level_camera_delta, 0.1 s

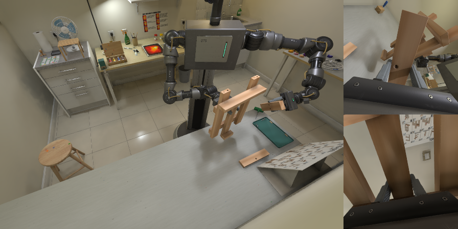R 346 642 634, 51 -1 -86, 86 -1 51, 48. L 588 650 675, -95 27 -15, -29 -64 71, 47. Base. Camera 975, -1 73 69, 100 2 0

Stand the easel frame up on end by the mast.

R500536500500501501490 L497545502517482479490 B500500500
